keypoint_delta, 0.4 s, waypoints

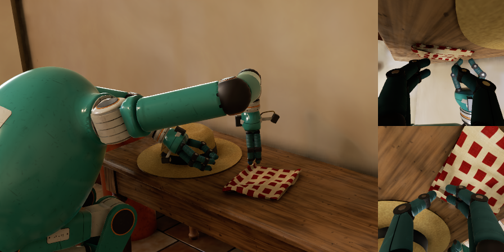R 135 742 1744, 1 100 -7, 3 -7 -100, 17, tips 0 -17 145, 12 17 147, -12 17 147. L 6 715 1687, 84 50 -23, 27 0 96, 40, tips 0 29 146, 12 -28 147, -12 -28 147. Camera 1243, -3 34 94, 100 8 0

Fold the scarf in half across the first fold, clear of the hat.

R498506502500499505501499496t500500500m500500500 L500500500499500496501500504t500500500i500501500m500500500
